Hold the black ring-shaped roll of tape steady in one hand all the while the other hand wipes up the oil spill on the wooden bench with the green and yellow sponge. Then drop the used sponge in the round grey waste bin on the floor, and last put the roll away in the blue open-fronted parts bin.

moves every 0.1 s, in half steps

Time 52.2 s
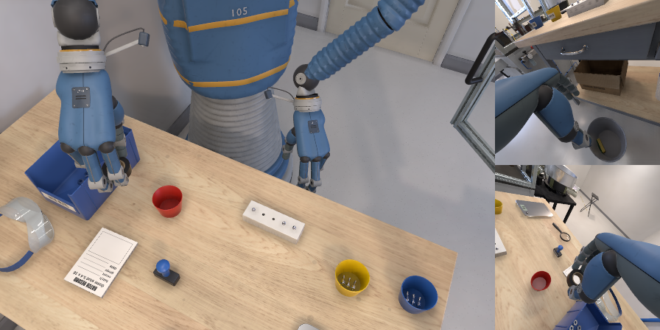C552 R427677386498600499503499400051t527532698i542608700m511611699r481569590e411538502 L540768454485599496467499594125t526501698i541350700m511349699r482435606e610620500

L507384504502502494500
L508384506
L509386504501502496500
L511388502501502496500e495394543
L509388501502502494500
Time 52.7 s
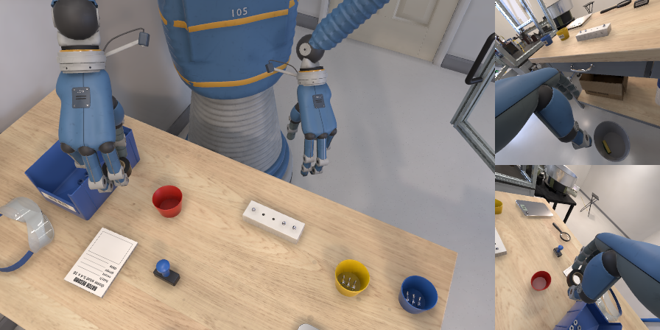C552 R427677386498600499503499400051t527532698i542608700m511611699r481569590e411538502 L542743454489599496468500595125t526501698i541350700m511349699r482435606e610596509

L509388504e490398554
L511388502502502494500
L512388503
L517388500502502494500e486404570
L526390498502500494500
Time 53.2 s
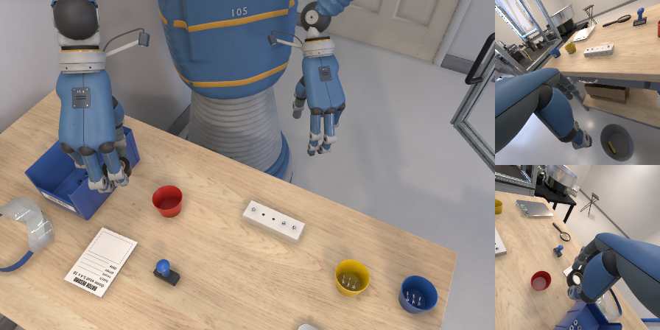C552 R427677386498600499503499400051t527532698i542608700m511611699r481569590e411538502 L544718454493600497469501595125t526501698i541350700m511349699r482435606e608572523

L532392495503500492500
L538392490503500492500e484422578
L541392486503500492500
L540400484503500492500
L539412485502500494500
